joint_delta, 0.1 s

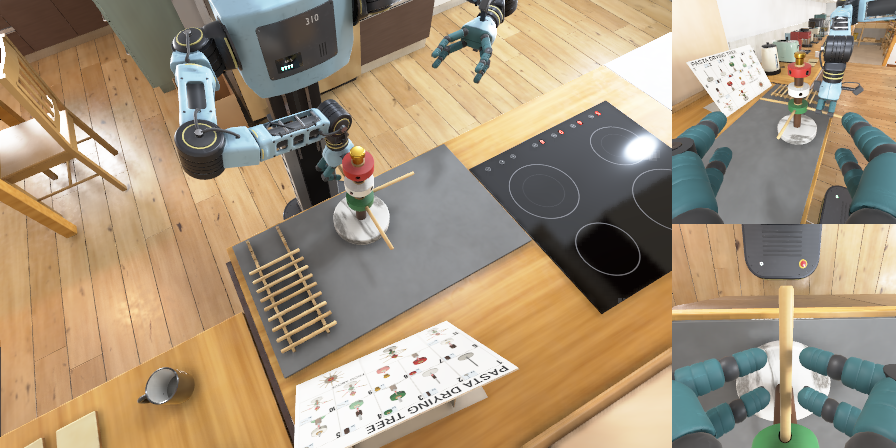R joints 87 22 -106 118 80 -74 7, 319 -10 131, -1 3 -100, -1 100 3, 22, tips 19 -20 109, 19 19 109, -19 19 109, -19 -19 109. L joints 113 130 -110 122 -31 73 -171, 321 332 347, 41 -87 -27, -91 -42 -4, 100, tips 19 58 131, 19 -58 131, -19 -58 131, -19 58 131. Torso joints 864. Base. Camera 886 -229 939, -46 14 -88, 44 89 -9

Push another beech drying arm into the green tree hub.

R528539504525525485414496t500503499i500496498m500495498r500505498 L500500500501500499501501t500500500i500500500m500500500r500500500 B500500500
